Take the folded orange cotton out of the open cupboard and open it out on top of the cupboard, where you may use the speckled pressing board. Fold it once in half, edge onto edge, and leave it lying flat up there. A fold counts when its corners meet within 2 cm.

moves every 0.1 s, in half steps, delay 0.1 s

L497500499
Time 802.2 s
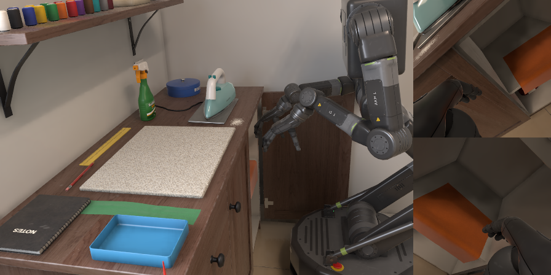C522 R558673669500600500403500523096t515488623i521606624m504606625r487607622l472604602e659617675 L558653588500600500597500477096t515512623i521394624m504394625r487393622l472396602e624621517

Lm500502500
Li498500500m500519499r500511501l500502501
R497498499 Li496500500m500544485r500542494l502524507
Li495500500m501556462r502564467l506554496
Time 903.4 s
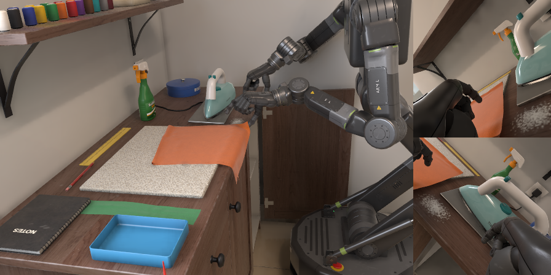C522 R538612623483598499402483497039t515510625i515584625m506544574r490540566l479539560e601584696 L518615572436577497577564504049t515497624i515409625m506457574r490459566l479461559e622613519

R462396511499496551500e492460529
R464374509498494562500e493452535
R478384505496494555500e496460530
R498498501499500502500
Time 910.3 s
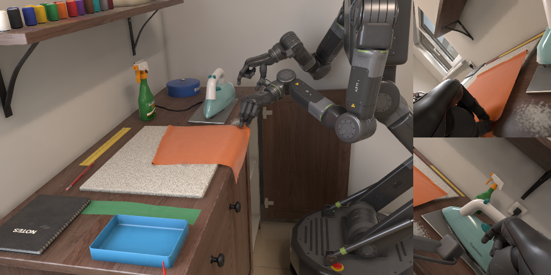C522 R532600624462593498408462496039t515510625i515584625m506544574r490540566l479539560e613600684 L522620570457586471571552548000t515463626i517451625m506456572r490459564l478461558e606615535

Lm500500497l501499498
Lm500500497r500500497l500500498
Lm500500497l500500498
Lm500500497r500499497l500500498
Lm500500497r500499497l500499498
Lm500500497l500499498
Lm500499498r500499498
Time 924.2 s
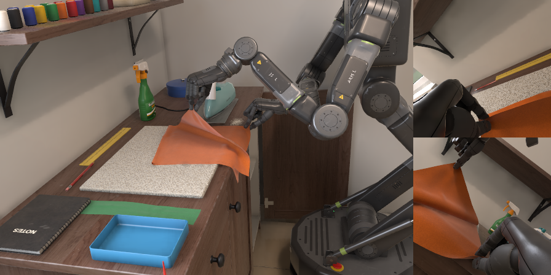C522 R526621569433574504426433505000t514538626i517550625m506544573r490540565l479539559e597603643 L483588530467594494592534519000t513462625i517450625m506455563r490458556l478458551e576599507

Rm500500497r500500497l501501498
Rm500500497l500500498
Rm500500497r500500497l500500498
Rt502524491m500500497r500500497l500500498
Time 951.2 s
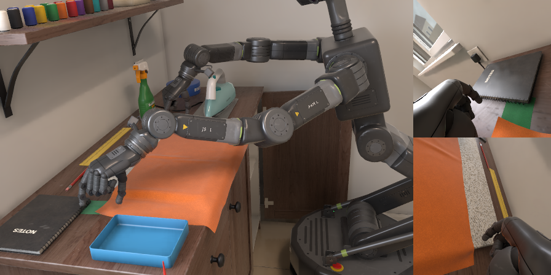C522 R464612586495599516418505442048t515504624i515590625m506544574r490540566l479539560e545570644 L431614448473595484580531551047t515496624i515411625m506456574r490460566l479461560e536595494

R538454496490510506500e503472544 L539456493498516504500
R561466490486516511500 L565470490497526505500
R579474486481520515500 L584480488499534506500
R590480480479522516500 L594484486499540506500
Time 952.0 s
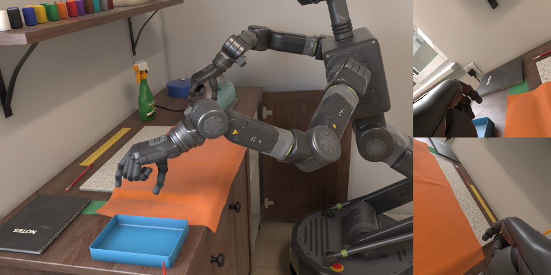C522 R489601579478597498409478465048t515504624i515590625m506544574r490540566l479539560e548562664 L456605443462592494591538515047t515496624i515411625m506456574r490460566l479461560e560603474

R593508479487524522500e498494481 L593502484502540514500
R593522479491522527500 L592514481504536520500
R593530479493522532500e486536446 L594520477505534522500
R593536479496522536500e483566427 L594524477506534523500
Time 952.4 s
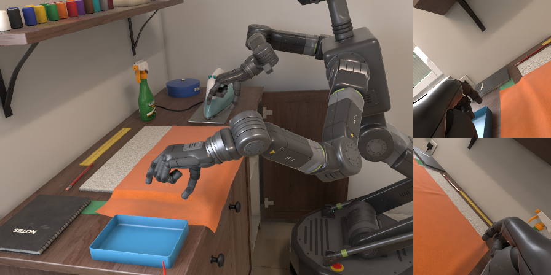C522 R506603575461592493410460482048t515504624i515590625m506544574r490540566l479539560e548561663 L473606440452587505587549492047t515496624i515411625m506456574r490460566l479461560e572610471

R593538479496522536500e485586414 L592524477506534523500
R588538481496522531500e494578405 L586528480505534522500
R580540479496520530500e502532396 L578532483504530520500
R560544483497514523500e511478401 L559540489504522515500
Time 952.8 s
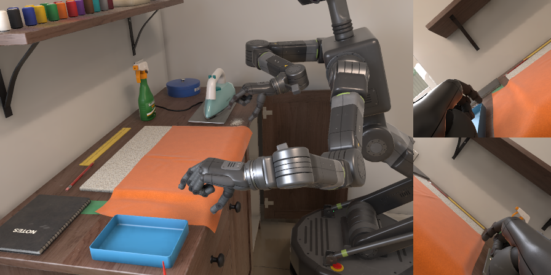C522 R521609571442582497419442494048t515504624i515590625m506544574r490540566l479539560e545575649 L488610436442580518576560477047t515496624i515411625m506456574r490460566l479461560e577617473

R536552487499510515500e514458413 L538552496504514509500
R512554495 L516558504503508504500
R497550496e503528477 L500556509
R484536501e497546505 L487540509
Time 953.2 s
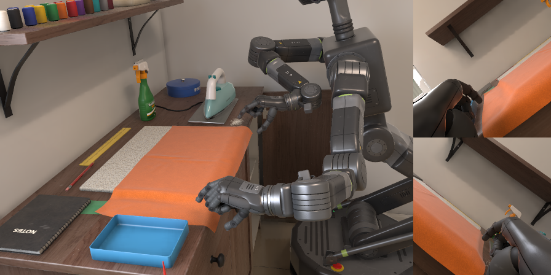C522 R528619568433574500426433501048t515504624i515590625m506544574r490540566l479539560e546571634 L496619435439574527568567471047t515496624i515411625m506456574r490460566l479461560e579620474

R476520504500500500500e496544518 L478522509
R470508507e496538527 L471508510
R467500508e496534530 L468500511
R476498508e498524521 L476496508
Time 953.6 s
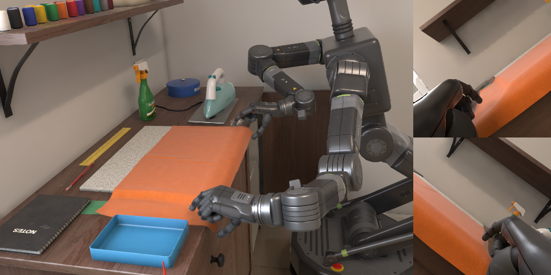C522 R523624568433574501426433501048t515504624i515590625m506544574r490540566l479539560e546580637 L491625436439575527568567470047t515496624i515411625m506456574r490460566l479461560e577621476

hold
hold
hold
R502496501
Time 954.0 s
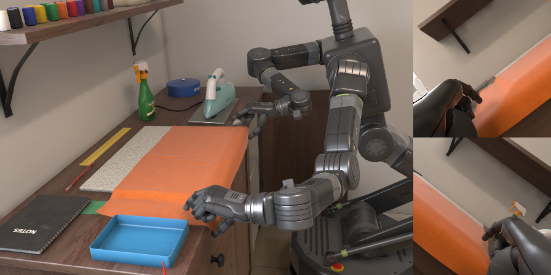C522 R520624569433575500426433501048t515504624i515590625m506544574r490540566l479539560e545582640 L488625437439575527569566470047t515496624i515411625m506456574r490460566l479461560e575620476

hold
hold
R502496501
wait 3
R504500502t500497500i500503500e501510498
R504502500t500494500i500506500e501518498
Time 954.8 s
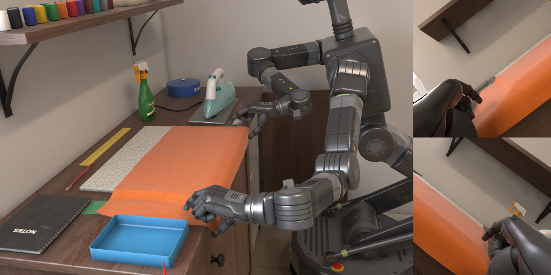C522 R520624569433574500426433501048t515504624i515590625m506544574r490540566l479539560e545582640 L489625437439575527569567470047t515496624i515411625m506456574r490460566l479461560e575621476

R506504501i500505500e502524501
Re502524501
R506502501
R504504500e502524501
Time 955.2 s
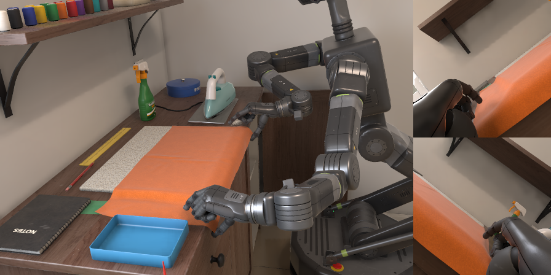C522 R521625569433574500426433501056t515499624i515595625m506544574r490540566l479539560e546586641 L489625437439575527569566470047t515496624i515411625m506456574r490460566l479461560e575621476

R501504503e503526504
R497504505e504526506
R493500505e503520508
R491498504e503518508
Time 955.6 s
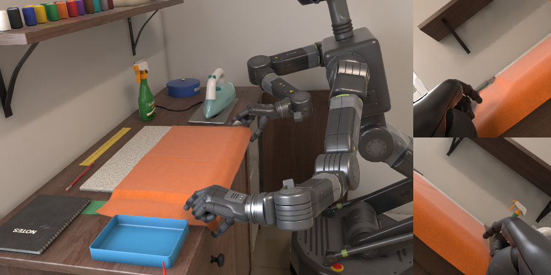C522 R521626569433574500426433501056t515498624i515595625m506544574r490540566l479539560e546591642 L489625437439575527569566470047t515496624i515411625m506456574r490460566l479461560e575621476

R494492504e504516506
R496486503e503512504
R499482502e503510504
R499480502e501510503
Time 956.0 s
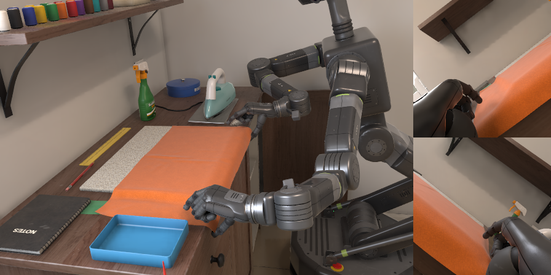C522 R519625570433574500426433501056t515498624i515595625m506544574r490540566l479539560e546593644 L489625437439575527569567470047t515496624i515411625m506456574r490460566l479461560e575620476

Re500506500
hold
R502496501
hold
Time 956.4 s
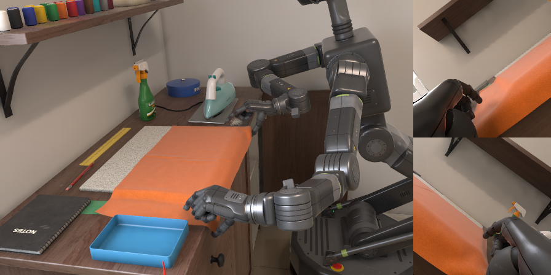C522 R519623570433575500426433501056t515498624i515595625m506544574r490540566l479539560e546595645 L488625437439575527569566470047t515496624i515411625m506456574r490460566l479461560e575621476

hold
R509496500e503508495 L504490504
R516496499e505516494 L507486508
R519494498e506520492 L510482507
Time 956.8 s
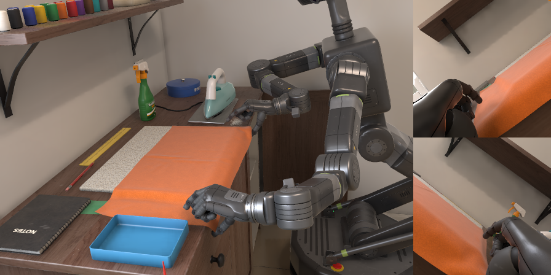C522 R519622570433574500426433501056t515498624i515595625m506544574r490540566l479539560e547595645 L489624437439575527569567470047t515496624i515411625m506456574r490460566l479461560e575621476

R518490500e506520492 L512482504
R513486500e505518494 L511480501
R512484499e505516494 L509480500
R507484499e504512493 L506480501
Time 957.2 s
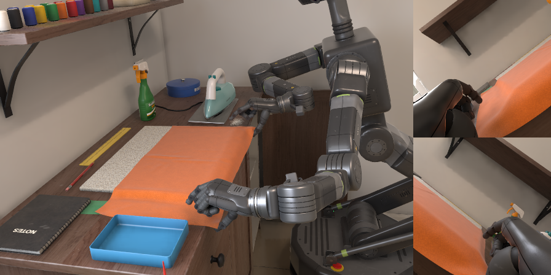C522 R522621569433574500426433501056t515498624i515595625m506544574r490540566l479539560e548599644 L490621438439575527569566470047t515496624i515411625m506456574r490460566l479461560e576621476

R504482500e503512495 L506482501
R501482503e504512497 L504482502
R498482504e504512500 L501482503
R494486504e504512502 L496484503
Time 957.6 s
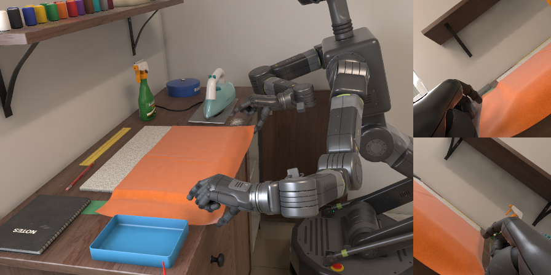C522 R523618569433575500425433501056t515498624i515595625m506544574r490540566l479539560e548601644 L491619437439575527569566470047t515496624i515411625m506456574r490460566l479461560e577620475

R488492505e504514504 L494490504
R484496505e504516506 L491494504
R484494505e504514504 L491494504
Re504508502 L494494504
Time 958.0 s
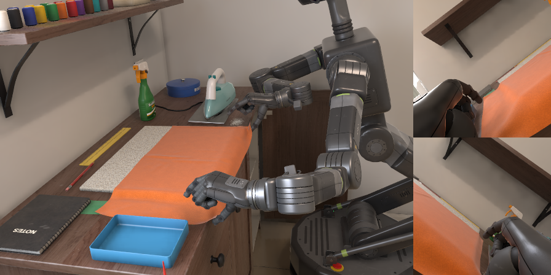C522 R520616569433575500425433501056t515498624i515595625m506544574r490540566l479539560e549604645 L489617438439575527569566470047t515496624i515411625m506456574r490460566l479461560e576619475

hold
R502498501
hold
hold
hold
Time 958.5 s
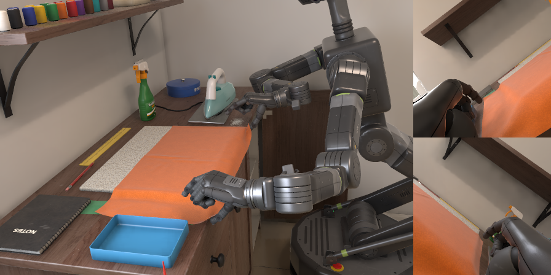C522 R519616570433574500426433501056t515498624i515595625m506544574r490540566l479539560e550605646 L488617438439575527569566470047t515496624i515411625m506456574r490460566l479461560e575619475

R504502502t500502500i500498500e504510496 L504500500t500498500i500501500
R506506501t500506500i500494500e507520495 L506504501t500494500i500505500
R509506500t500506500e510524494 L507506499
R508504502t500506500i500494500e510522494 L506504501t500495500i500505500
